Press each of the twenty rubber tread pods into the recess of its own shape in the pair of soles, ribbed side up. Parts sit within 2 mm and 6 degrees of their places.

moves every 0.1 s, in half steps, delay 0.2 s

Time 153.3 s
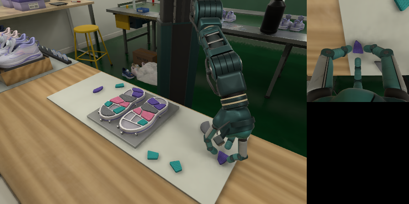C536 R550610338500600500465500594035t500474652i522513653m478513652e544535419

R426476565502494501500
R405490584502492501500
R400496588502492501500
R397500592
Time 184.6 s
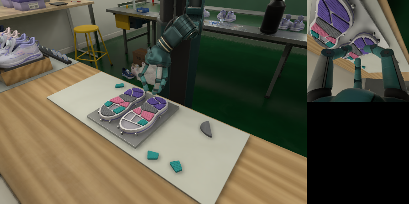C536 R498597403480591463590502456036t500474653i523513652m477513652e546557478

R471490533457594476500
R471490533454592473500
R469490532452592473500
R469492534451588470500
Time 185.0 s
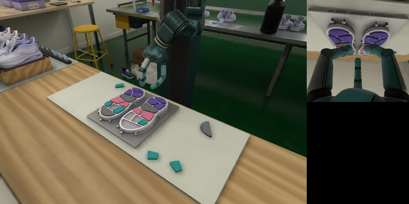C536 R492594410466582455541469414036t500474652i523513652m477513652e546557478

R469494534451586470500
R469494534449586468500
R469496532448584463500
R469498532449584461500
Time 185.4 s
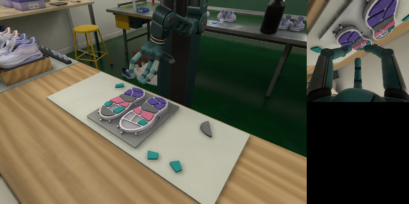C536 R485593417452574453476437426036t500474652i523513652m477513652e549557480

R467500532452584460500
R467502534455584455500
R467504532461584450500
R468506530466584448500
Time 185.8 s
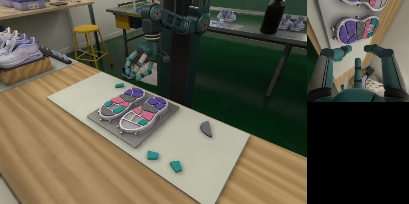C536 R478592424445572458427434481036t500474652i523513652m477513652e551557479

R468510530468584448500
R467510532472588449500
R469512532475590451500
R470512530479592454500
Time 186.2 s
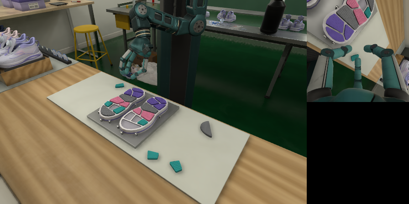C536 R471594431452583471417467545036t500474652i523513652m477513652e546557476

R470514530482594455500
R468518530487596454500
R468522528493594454500
R471532527502588453500
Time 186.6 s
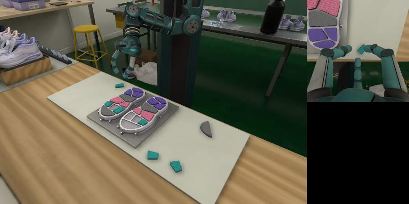C536 R465597438468594485459500591036t500474652i523513652m477513652e541557474

R475542521508576454500
R483548514507550469500
R494548506505524485500
R501532504
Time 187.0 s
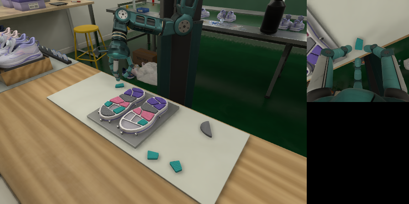C536 R460605443496600498518502598036t500474652i523513652m477513652e531556473

hold
R502500501
R500500500500500500500
R500500500
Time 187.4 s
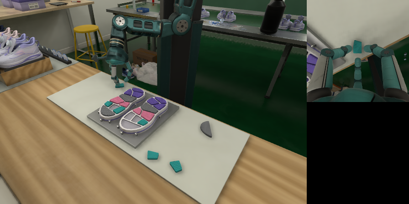C536 R460610444500600500523500597036t500474652i523513652m477513652e529555473

R500502500
R499512498
R497524497
R497524497
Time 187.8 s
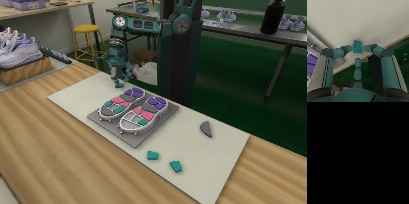C536 R460611444500600500523500597036t500474652i523513652m477513652e529555473

R498518499
R500510500500502500500
hold
hold
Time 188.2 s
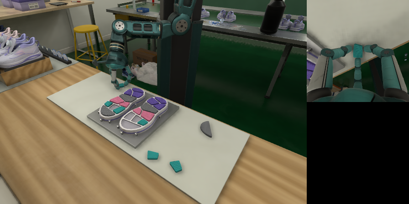C536 R459615443500600500523500597036t500474652i523513652m477513652e528555472

Rt500502500i498499500m502499500
Rt500505500i496498500m504498500
hold
Rt500505500i496498500m504498500
Rt500502500i496498500m501499500
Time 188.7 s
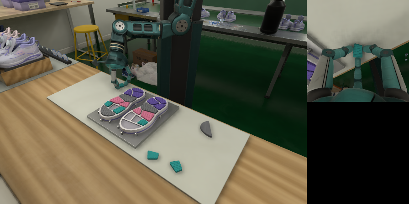C536 R459615443500600500524500597031t500477652i521512652m479512652e528555472

Rt500502499i497498499m503498499
Rt500505498i494496497m507496497
R502498501
R502476501t500506498i494496497m507496497
R501450498499496504500t500505498i495497498m505497498
R506434487496472520500t500504498i496498498m504498498
R513432472491446535500
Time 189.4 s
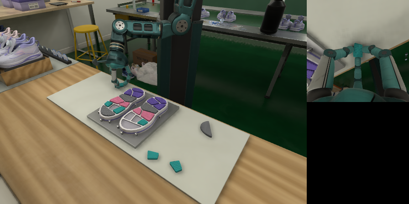C536 R459613443500600500524500597027t500479652i519511652m481511652e529555472

R517446457493424542500t500505498i495497498m505497498
R518466447498410541500i494496498m506496498
R518480443504404541500t500506498
R515484444509404540500
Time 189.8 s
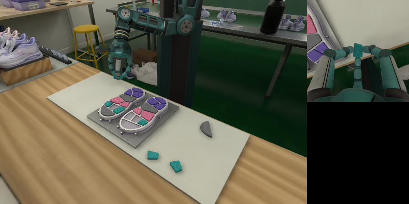C536 R461600438480598492490506599027t500479652i519511652m481511652e534556473

R517488445514406542500
R518488443518406545500i493496497
R518488443519408546500
R518488443521410548500
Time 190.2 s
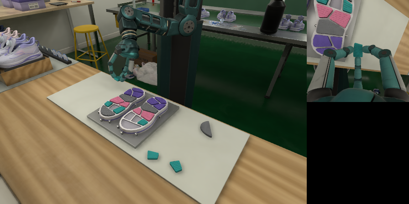C536 R464596426462590478430487570026t500479652i519511652m481511652e535556472

R516490442524414551500
R516492440526416552500
R516494440531416549500
R516494440535416548500
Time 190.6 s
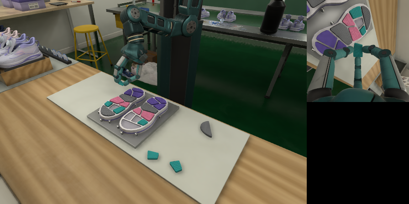C536 R467594414451579462413452512026t500479652i519511652m481511652e535556470

R517498438541418544500
R516500436547418539500
R515504438550418534500
R515506438553418531500
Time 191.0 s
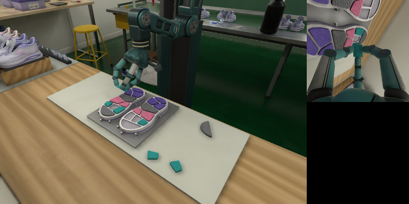C536 R471593401451572451446431452026t500479652i519511652m481511652e535556465

R514510440556420521500
R512514441560422510500
R510520449561430493500
R507526456562440483500
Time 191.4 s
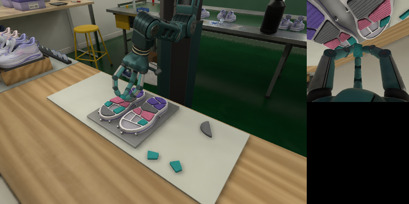C536 R474594388464581455501452412026t500479652i519511652m481511652e530552453

R504524468555454477500
R503522476545464476500
R503520484534474479500
R504518489523482486500
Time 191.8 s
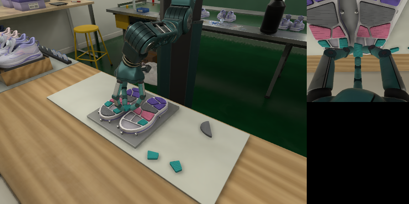C536 R476600379487598482540488409026t500479652i519511652m481511652e522541432

R504514495513488491500
R502508499
Rt500504499i494496497m505497498
Rt500503499i495497498m504498498
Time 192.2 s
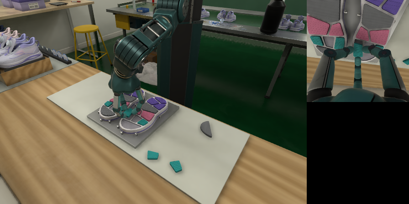C536 R477603377500600499552500415026t500479652i519511652m481511652e516528419

hold
R499502502t500503499i496497498m503498499
R501506502500504500500i496497498
R503510505i496497498
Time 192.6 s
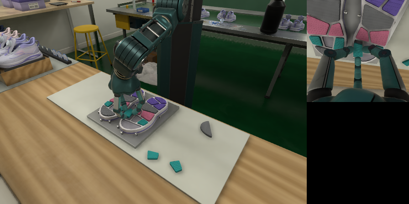C536 R477604377500600500553500415026t500479652i519511652m481511652e516528419

R503512503500504500500i497498499
R501512502m503498499
Rt500502499
Rm502499499
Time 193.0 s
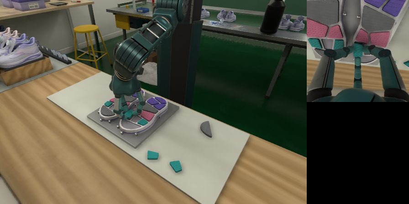C536 R477605378500600500551500414027t500479653i519511652m481511652e515528418

R500500500i497498499
Ri498498499
Ri498498499
R500502500i498498498
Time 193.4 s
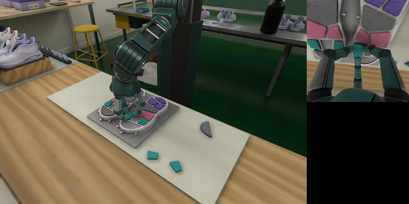C536 R477606378500600500551500414027t500478652i519511652m481511652e515527418

R500502500502502501500t500501499i499499499m501499499
Rt500501500i499500500m501500500
R501500498500500500500t500499500i501500501m499500500
Rt500498500i502501500m498501500
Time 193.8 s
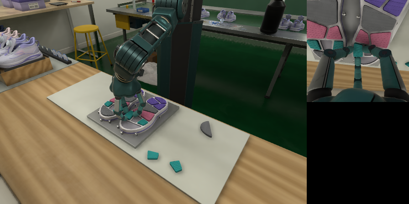C536 R477606378500600500550500413027t500478652i519511652m481511652e515527417

Rt500498500i502501500m498501500
Rt500497500i503502500m497502500
Rt500497500i504502501
hold
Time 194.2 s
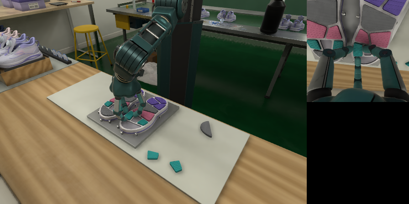C536 R477606377500600500550500413031t500476653i520512652m479512652e515526417

R499496502
R499484502
R505476510505500497500
R520482531515500492500
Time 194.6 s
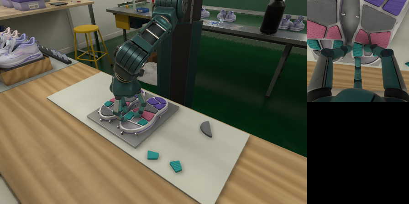C536 R477606377500600500550500413037t500473653i523514653m477513652e515527417

R525496541518500489500
R517512528512500493500
R505518510
hold
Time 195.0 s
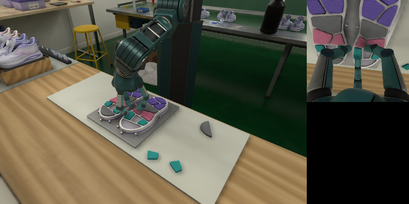C536 R480603383505600508550504414037t500473653i524514653m477513652e516529420

hold
hold
R501496502m498501502e498490499
R501482502m497502502e498474499
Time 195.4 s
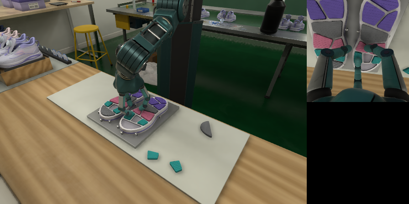C536 R481605384505599510550506414036t500473653i524514653m478512651e516528419

R500468500e498460499
R500464500m500500499e499460498
R502474501e500472500
Rm501500500e500490500
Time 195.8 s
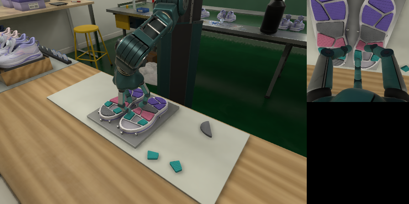C536 R481600384505599510550506414038t500473653i524514653m476514653e516524419

hold
hold
hold
hold
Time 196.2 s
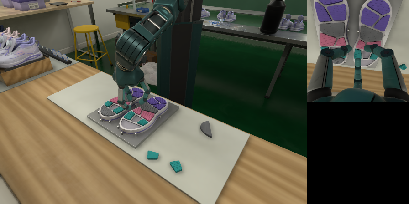C536 R481598384505599510550506414038t500473653i524514653m476514653e516521419

R522506496496484499500t500496500i503502500m497502500
R547512491492466500500
R577516486489442501500
R598512482487426502500
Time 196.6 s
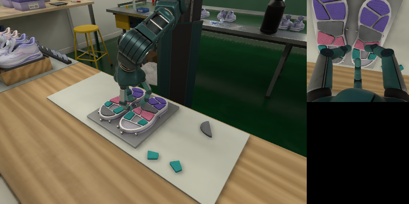C536 R484599383505599509557504418041t500471653i525514653m475514653e517523420

R611510480489416503500
R611508478491414501500
R610506477494412500500
R609504479496412499500
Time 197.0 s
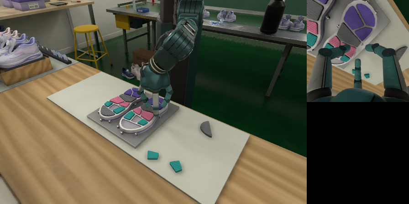C536 R504601379501600502591500458045t500469653i527515653m473515653e533537433

R610502477498412499500
R610504477498412499500
R605510478498416499500
R593518483499426498500
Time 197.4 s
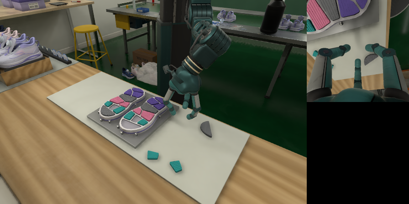C536 R527602374500600501598500520045t500469653i527515653m473515653e544543443

R560534487499452498500
R527546494499478498500
R507534498
hold
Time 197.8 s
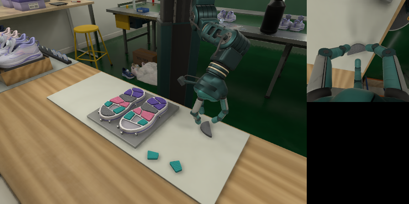C536 R543607371499600500579500561045t500469653i527515653m473515653e549544447

hold
hold
hold
hold
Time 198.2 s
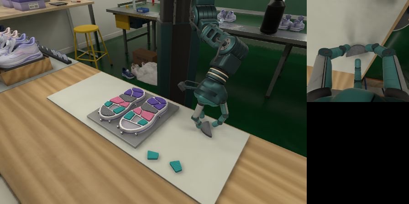C536 R544610371500600500579500562045t500469653i527515653m473515653e549544447

R498514499
R500526500
R500524500
R502516501
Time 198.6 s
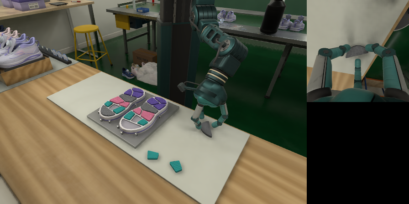C536 R543612371500600500579500562045t500469653i527515653m473515653e549544447

R500508500
hold
R500502500t500503500i497498500m503498500
Rt500509500i492496500m508495500
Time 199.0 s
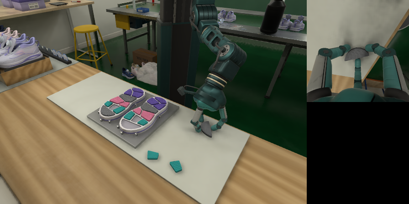C536 R544615371500600500579500562045t500469653i527515653m473515653e549544446

Rt500512500i489494500m511494500
Ri489494500
Rt500503498i496498497m505497497
Rt500505496i492496495m509495495
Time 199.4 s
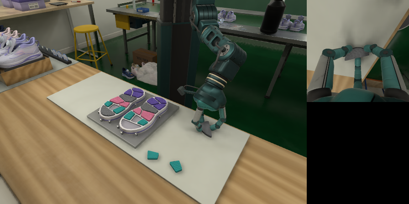C536 R544614371500600500579500562035t500475654i523513654m477513654e549544446

Rt500506496
Rm508495496
Rt500506498i493496497
hold
